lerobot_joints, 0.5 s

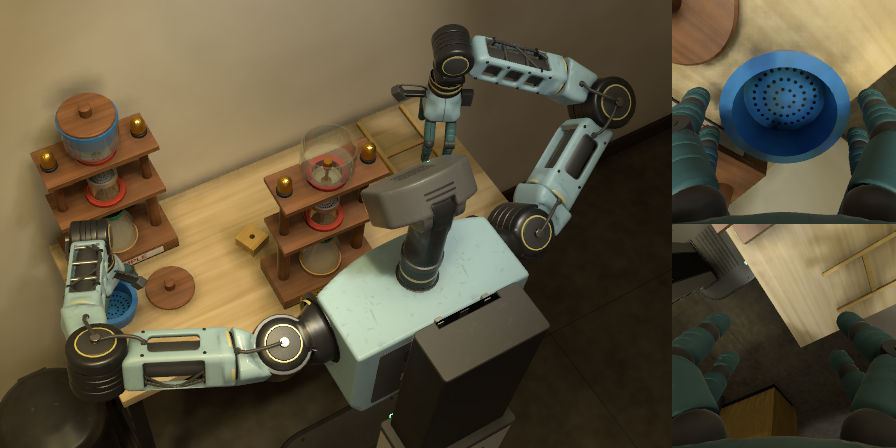R joints 131 64 -92 122 125 -109 94, 327 -226 331, 0 0 -100, 87 -50 0, 83, tips 19 -50 131, 19 49 131, -19 49 131, -19 -49 131. L joints 109 73 -126 98 93 -72 -27, 451 408 46, 0 0 -100, -65 76 0, 112, tips 19 66 131, 19 -66 131, -19 -66 131, -19 66 131. Torso joints 605. Camera -500 546 1671, 46 -32 -83, -50 -87 6
{"right_j1.pos": 131.4, "right_j2.pos": 64.1, "right_j3.pos": -92.3, "right_j4.pos": 122.4, "right_j5.pos": 125.2, "right_j6.pos": -108.6, "right_j7.pos": 93.8, "right_grip.pos": 74, "right_thumb_x.pos": 18.9, "right_thumb_y.pos": -49.6, "right_thumb_z.pos": 131.0, "right_index_x.pos": 18.6, "right_index_y.pos": 49.3, "right_index_z.pos": 130.7, "right_middle_x.pos": -18.6, "right_middle_y.pos": 49.4, "right_middle_z.pos": 131.1, "right_ring_x.pos": -18.6, "right_ring_y.pos": -49.1, "right_ring_z.pos": 130.9, "left_j1.pos": 109.2, "left_j2.pos": 73.2, "left_j3.pos": -126.1, "left_j4.pos": 97.8, "left_j5.pos": 93.4, "left_j6.pos": -71.8, "left_j7.pos": -27.5, "left_grip.pos": 100, "left_thumb_x.pos": 18.7, "left_thumb_y.pos": 66.1, "left_thumb_z.pos": 130.8, "left_index_x.pos": 18.6, "left_index_y.pos": -66.1, "left_index_z.pos": 130.7, "left_middle_x.pos": -18.6, "left_middle_y.pos": -66.4, "left_middle_z.pos": 130.9, "left_ring_x.pos": -18.6, "left_ring_y.pos": 66.2, "left_ring_z.pos": 131.2, "t1.pos": 605.3}

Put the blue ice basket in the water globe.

{"right_j1.pos": 131.4, "right_j2.pos": 64.1, "right_j3.pos": -92.4, "right_j4.pos": 122.4, "right_j5.pos": 125.2, "right_j6.pos": -108.6, "right_j7.pos": 93.8, "right_grip.pos": 74, "right_thumb_x.pos": 18.9, "right_thumb_y.pos": -49.8, "right_thumb_z.pos": 131.0, "right_index_x.pos": 18.6, "right_index_y.pos": 49.4, "right_index_z.pos": 130.8, "right_middle_x.pos": -18.6, "right_middle_y.pos": 49.4, "right_middle_z.pos": 131.1, "right_ring_x.pos": -18.6, "right_ring_y.pos": -49.2, "right_ring_z.pos": 130.9, "left_j1.pos": 109.1, "left_j2.pos": 72.9, "left_j3.pos": -126.0, "left_j4.pos": 97.8, "left_j5.pos": 93.4, "left_j6.pos": -71.7, "left_j7.pos": -27.3, "left_grip.pos": 100, "left_thumb_x.pos": 18.7, "left_thumb_y.pos": 66.3, "left_thumb_z.pos": 130.7, "left_index_x.pos": 18.6, "left_index_y.pos": -65.4, "left_index_z.pos": 130.9, "left_middle_x.pos": -18.6, "left_middle_y.pos": -66.0, "left_middle_z.pos": 130.5, "left_ring_x.pos": -18.6, "left_ring_y.pos": 65.4, "left_ring_z.pos": 131.0, "t1.pos": 605.3}
